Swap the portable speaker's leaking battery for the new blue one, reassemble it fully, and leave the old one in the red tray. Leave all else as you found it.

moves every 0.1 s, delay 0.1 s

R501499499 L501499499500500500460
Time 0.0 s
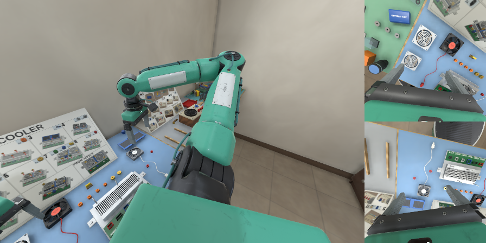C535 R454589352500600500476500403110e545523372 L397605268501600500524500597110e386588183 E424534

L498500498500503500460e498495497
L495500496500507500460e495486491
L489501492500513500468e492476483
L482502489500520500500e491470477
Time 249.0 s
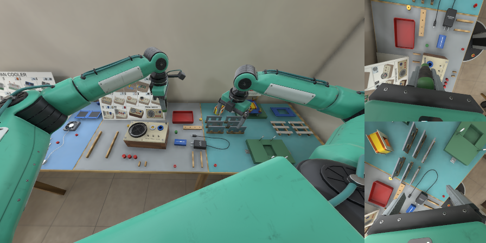C550 R555610345500600500564500423110e640562309 L480599360504600500504500400029e403556303 E480549

L500502500500468499500
L500502500500468499500
L500502499501468499500
L499502499501468499500e500499501
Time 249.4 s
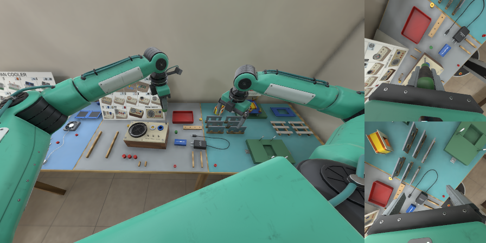C550 R555610345500600500564500423110e640562309 L480599360503600502543500410029e403557303 E480549

L499502500500470499500
L499502500500481499500
hold
hold
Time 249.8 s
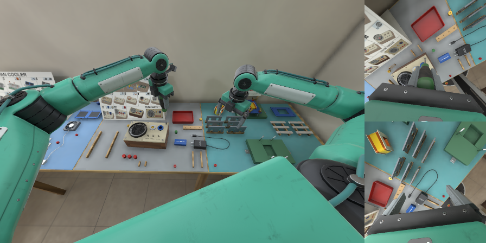C550 R555610345500600500564500423110e640562308 L479599360502600503571500429029e403556303 E480549

R491499499500499501500 L500493499
R481500499500497501500 L499485498500499500500
R468500500500495500500 L494476495500497500500
R456500500500494499500e468508539 L487474489500494500500
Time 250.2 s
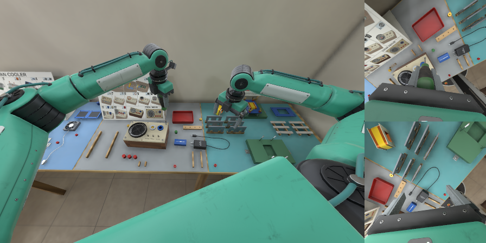C550 R550610345500600500566500425110e638563311 L479595360502600503572500430029e403555303 E480549

R446501499501492500500e459509543 L475482481500488499500
R442501499501491500500 L465491473500483499500
R441502499500491500500 L457496467500480500500
R441502500500492500500 L454498464499478500500e455501472
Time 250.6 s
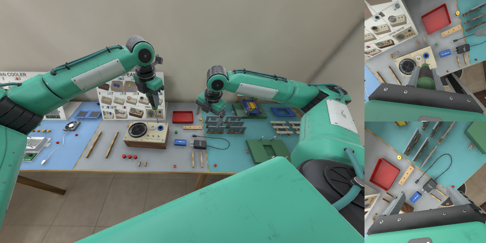C550 R528611346500600500574500433110e621568329 L468589351502600504584500445029e393552298 E480549

R442501500500492500500 L453498463499477500500
R442501499500491500500 L453498463499476500500
R442501499501491500500e442502524 L453498463499476500500
R442502500501491500500 L453498463499477500500
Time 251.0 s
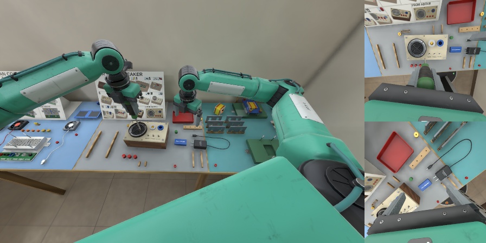C550 R500612346500600500583500445110e591572346 L445588335501600504598500481029e369553280 E480549

R443501500500491501500 L453498464500477500500
R444502500500492501500 L454499464500477500500
R444501500501492501500 L454498464499477500500
R444501500501491500500 L454498464499477500500e471498449
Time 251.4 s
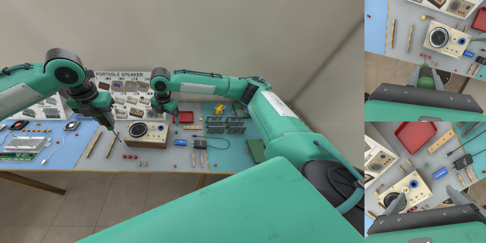C550 R475613347500600500590500456110e567573351 L425588320500600504599499516029e354554260 E480549

R444502500501491500500 L454498464499477500500
R444502501501492501500 L454498464500477500500
R447501501500492501500 L454498464500477500500
R453500501500493501500e453495493 L455498464499478501500
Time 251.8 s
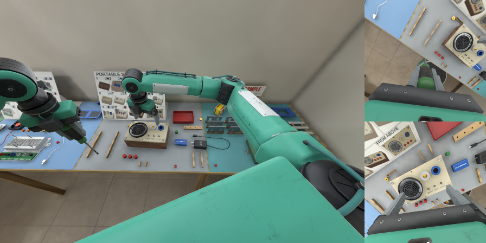C550 R454614347501600500594500466110e548572351 L407588307499600504590499544029e346554242 E480549

R465500501501495501500e466494494 L459497466499479501500
R478500501501496501500 L464497470500480500500
R491500501 L473498478500485500500
L482498486499491501500
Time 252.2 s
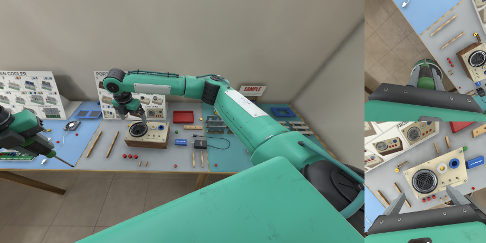C550 R440614348501600500596499473110e533570349 L390587294499600503572499569029e341555219 E480549

L492499493499496501500
hold
hold
hold
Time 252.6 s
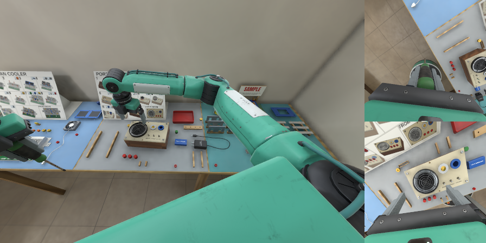C550 R440614348500600500596500473110e532570349 L386587291498600502568500573029e341555212 E480549

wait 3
R503499500 L503498500
R504499500
L503499500
hold
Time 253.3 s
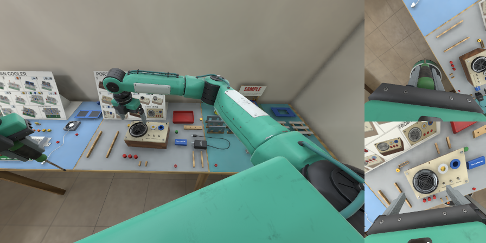C550 R440614348500600500596500473110e533570349 L387587291498600502568500573029e341555213 E480549

hold
R501500499
hold
hold
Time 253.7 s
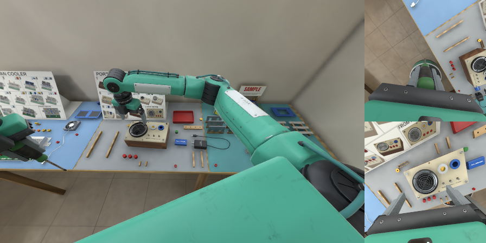C550 R440615348500600500596500473110e533570349 L387587291498600502568500573029e341555213 E480549

hold
R501508500500500500496
R501518500
R502527499
R502531499
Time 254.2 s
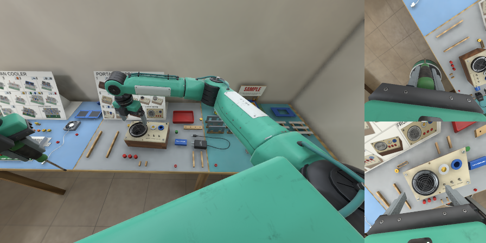C550 R440619348500600500596500473106e533572349 L387587291498600502568500573029e341555213 E480549

R502528500500500501500
R501521500
R501516500
R501512499
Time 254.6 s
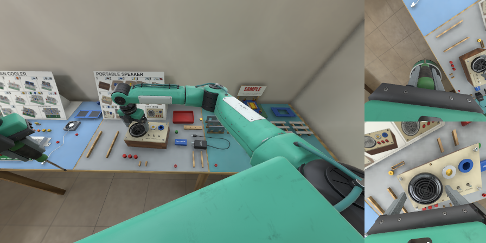C550 R440631348499600500596501473106e534580347 L387587291498600502568500573029e341555213 E480549

R502507499
hold
hold
hold
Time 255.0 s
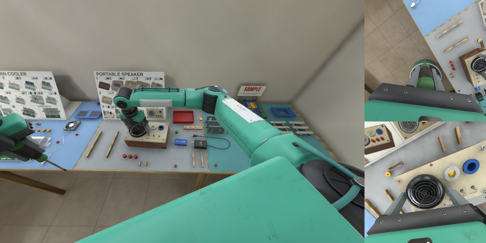C550 R441634348499600500596501473106e534581347 L387587291498600502568500573029e341555213 E480549

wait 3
R501499499500500500497
R501499499500500500509
R501499499500500500497
hold
R501499500500500500497
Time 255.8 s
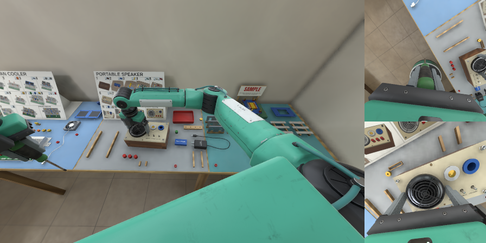C550 R440634348500600500596500473101e534581347 L387587291498600502568500573029e341555213 E480549

hold
R501499499500500500497
hold
hold
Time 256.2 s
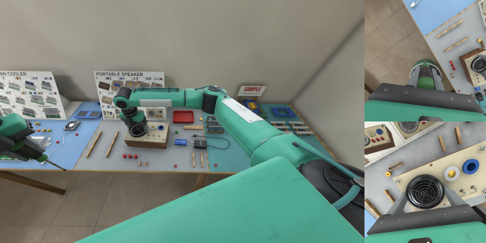C550 R440634348500600500596500473096e534581347 L387587291498600502568500573029e341555213 E480549

hold
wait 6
R502499500500500501496
hold
R502498500500500500500
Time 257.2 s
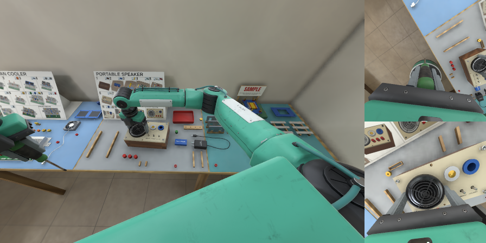C550 R441634348499600500596501473096e534581347 L387587291498600502568500573029e341555213 E480549

R501498499
hold
R501497499
hold
R501496500
R502496500
R502495499
hold
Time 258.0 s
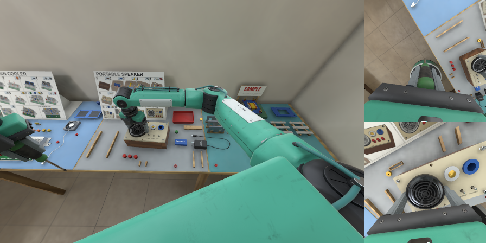C550 R441634348499600500596501473096e534580347 L387587291498600502568500573029e341555213 E480549

R501496499
hold
R501496500
R501497500
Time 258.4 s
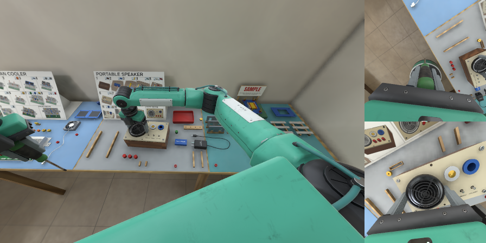C550 R440633348499600500596501473096e534580347 L387587291498600502568500573029e341555213 E480549

R501498499
R502499499
hold
hold
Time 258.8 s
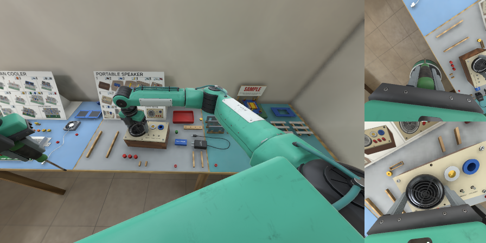C550 R440633348499600500596501473096e534580347 L387587291498600502568500573029e341555213 E480549

R501498499
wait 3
R502496499
hold
R501497500
hold
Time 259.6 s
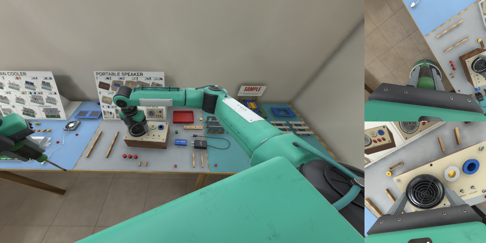C550 R441633348499600500596501473096e534580347 L387587291498600502568500573029e341555213 E480549

hold
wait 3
R502497499
R502495499
R501494499
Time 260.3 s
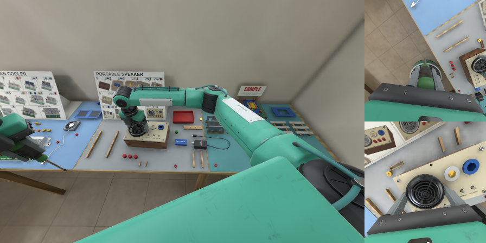C550 R441633348499600500596501473096e534580347 L387587291498600502568500573029e341555213 E480549

R501493499
R501493499
R502491500
R502487500
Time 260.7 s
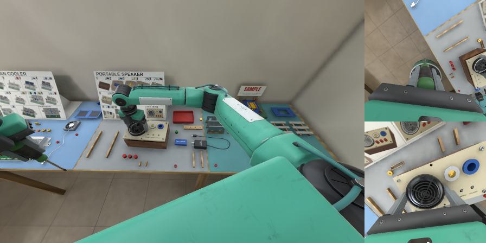C550 R440631348499600500596501473096e534579347 L387587291498600502568500573029e341555213 E480549

R501488499
R501493499
hold
hold
hold
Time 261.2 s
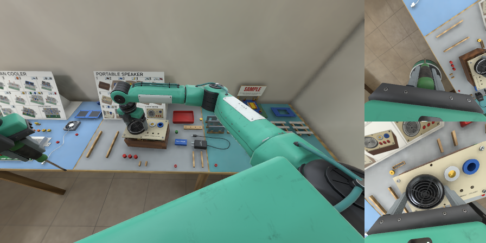C550 R441628348499600500596501473096e534578348 L387587291498600502568500573029e341555213 E480549

R501490499500501500490
R501482499
R502475498
R504474496500499499500
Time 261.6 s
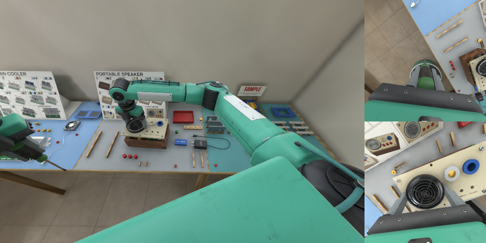C550 R440624348499600500596501473095e534576348 L387587291498600502568500573029e341555213 E480549

R507475492
R512479485
R519485476
R526491468500500499500
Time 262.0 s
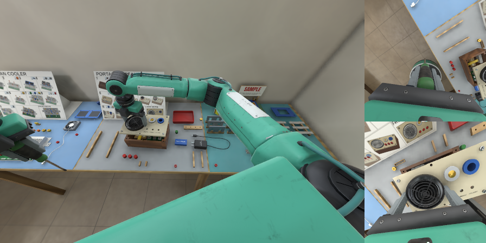C550 R444614344500600500596500473095e536573349 L387587291498600502568500573029e341555213 E480549

R529496464e518502503
R530498463e518500503
R529498463e517489504
R530499463499500498500e516488504
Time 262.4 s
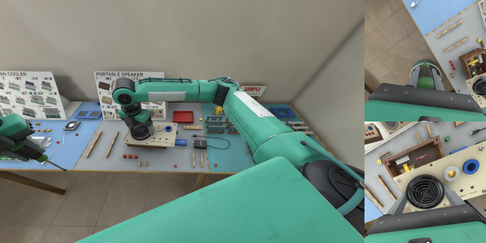C550 R456614329500600500596500473095e544573351 L387588291498600502568500573029e341555213 E480549

R529502464e513496502
R528508465
R522513473500500499500
R516518481
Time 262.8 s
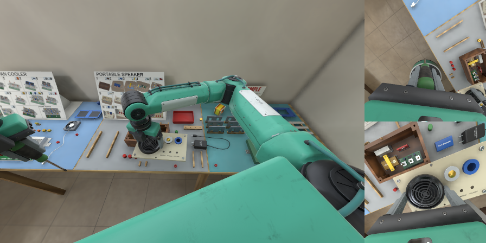C550 R468617313501600500596499473095e551573352 L387588291498600502568500573029e340555213 E480549

R510521488
R507521493
R505521496
R503520498
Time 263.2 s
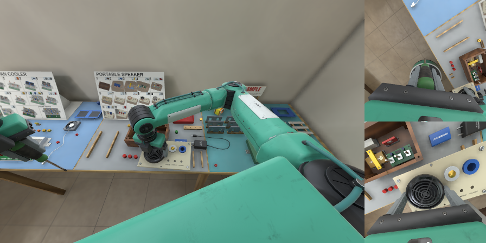C550 R471626310501600500596499473095e553577351 L387588291498600502568500573029e341555213 E480549

R502520499
R501521499
R501521499
R501520499
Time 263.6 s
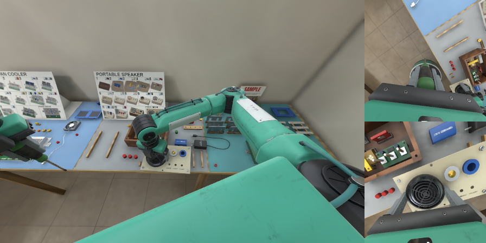C550 R471636309502600500596498473095e554583349 L387588291498600502568500573029e340555213 E480549

R502518499
R502515500
R501508499
hold
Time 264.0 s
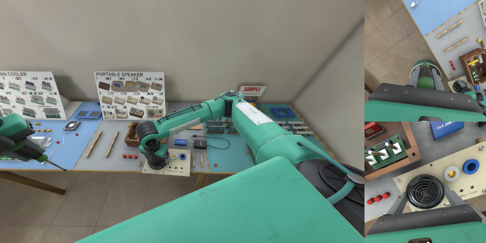C550 R471644309501600500596499473095e555587348 L387588291498600502568500573029e340555213 E480549

hold
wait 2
R502499500
hold
R501500499
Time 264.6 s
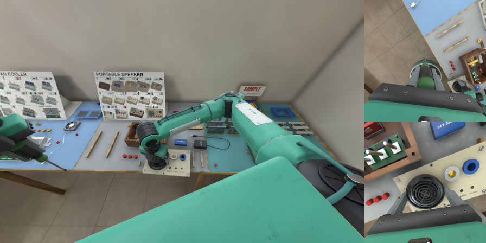C550 R471644309501600500596499473095e555588348 L387588291498600502568500573029e341555213 E480549

R501500499
hold
R501499500
R501500499
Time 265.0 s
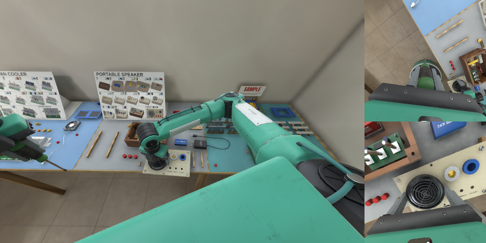C550 R471645309501600500596499473095e555588348 L387588291498600502568500573029e340555213 E480549

R502501499
hold
R501500500
R501501500
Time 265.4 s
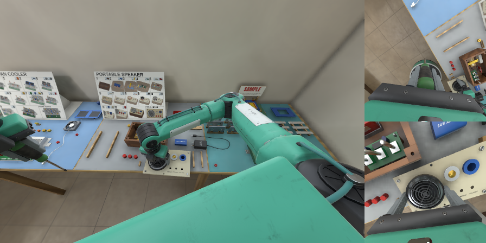C550 R471645309501600500596499473095e555589348 L387588291498600502568500573029e340555213 E480549

R501501499
R501498499
hold
hold
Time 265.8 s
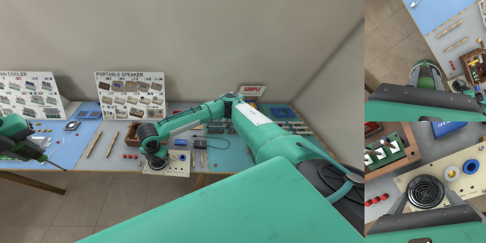C550 R471645309501600500596499473095e555589348 L387588291498600502568500573029e340555213 E480549

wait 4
R502499500
hold
R501500499
R501500499
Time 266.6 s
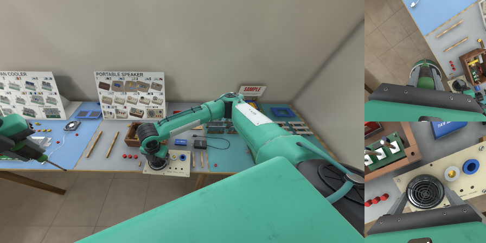C550 R471646309501600500596499473095e555589348 L387588291498600502568500573029e340555213 E480549

hold
hold
R501498499
hold
hold
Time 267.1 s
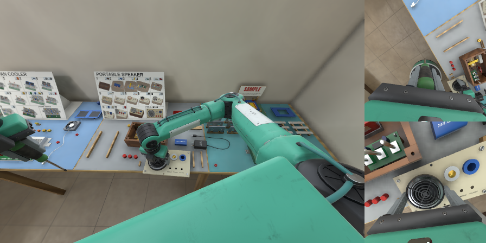C550 R471646309501600500596499473095e555589348 L387588291498600502568500573029e340555213 E480549

hold
R501498499
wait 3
R501500500500500500515
hold
hold
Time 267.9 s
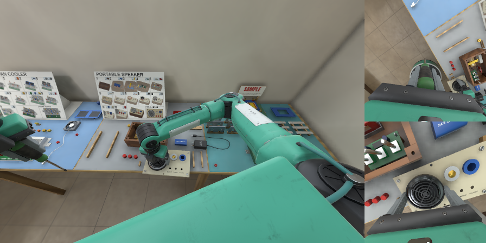C550 R471646309501600500596499473103e555589348 L387588291498600502568500573029e340555213 E480549

hold
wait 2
R502498499
R502492499
R501484500
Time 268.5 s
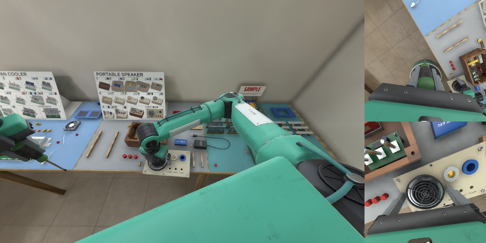C550 R471645309502600500596498473110e555589348 L387588291498600502568500573029e340555213 E480549

R500473500
R498465502
R494464508500498500500
R487469516500497500460
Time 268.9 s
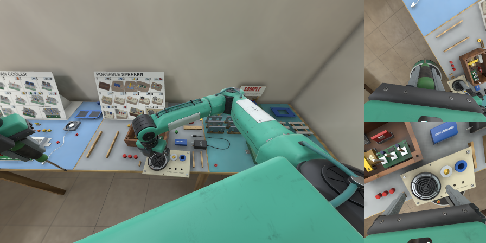C550 R470633310501600500596499473110e554583349 L387588291498600502568500573029e340555213 E480549

R479478526500496500460
R473488534500495500460
R469494539500494501460
R468497540500494501462
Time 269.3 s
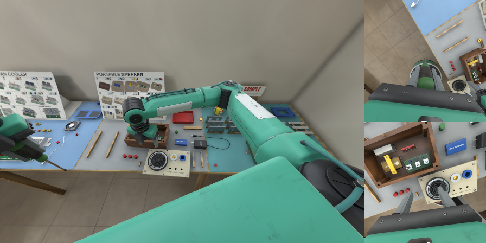C550 R460625323502600500598498480055e548577351 L387588291498600502568500573029e340555213 E480549

R467499540501494501500
R469500539501494501500
R474500534501495501500
R479500527501496501500
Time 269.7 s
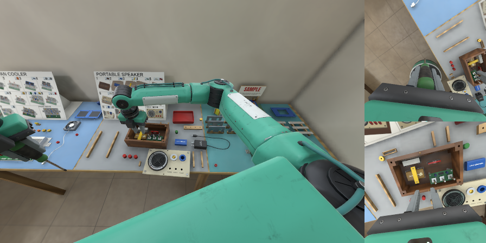C550 R445625341501600500599499490028e537574349 L387588291498600502568500573029e341555213 E480549

R487502517501497501500
R494503509e494497499
R499502503
hold
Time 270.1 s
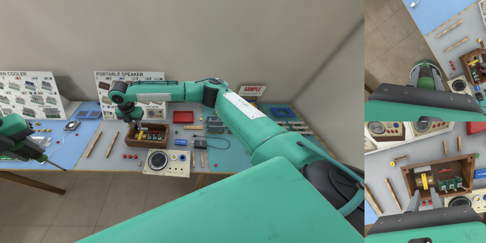C550 R440626346501600500600499492028e533573348 L387587291498600502568500573029e341555213 E480549

hold
R501500499
hold
hold
hold
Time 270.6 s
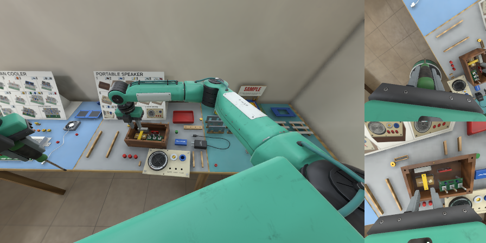C550 R440626346501600500600499492028e533572349 L387587291498600502568500573029e341555213 E480549

R501498500
hold
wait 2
R501507500
R502517500
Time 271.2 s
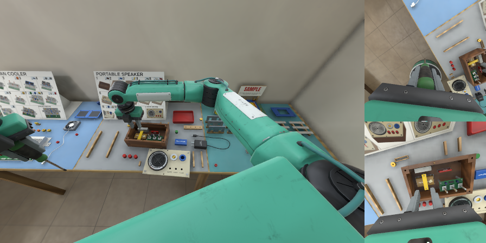C550 R440626347501600500600499492028e533572349 L387587291498600502568500573029e341555213 E480549

R502524500
R502527500
R501527499500500501500
R501523499
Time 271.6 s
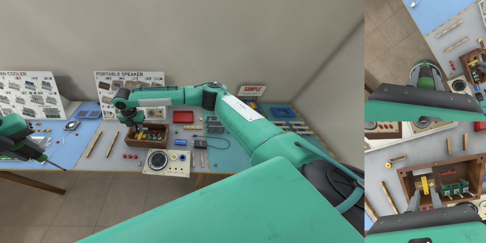C550 R440636347501600500600499492028e533578348 L387587291498600502568500573029e341555213 E480549

R502520500
R502516500
R501509499
hold
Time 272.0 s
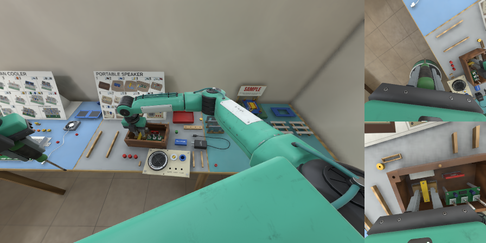C550 R440645347500600500600500492028e533583346 L387587291498600502568500573029e341555213 E480549

hold
R501499500500500500479
hold
R501499499
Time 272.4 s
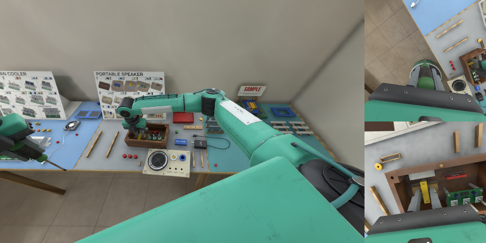C550 R440646347500600500600500492016e533583346 L387587291498600502568500573029e341555213 E480549

hold
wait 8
R500496499
R500492499
R500488499
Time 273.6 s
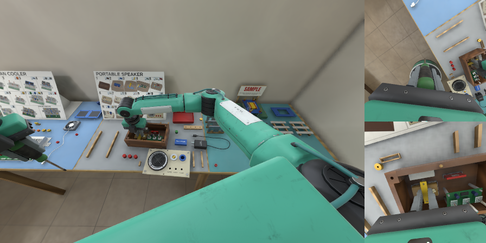C550 R440645347500600500600500492015e533582346 L387587291498600502568500573029e341555213 E480549

R501487499
R502480499
R501471499
R498464499e495480503
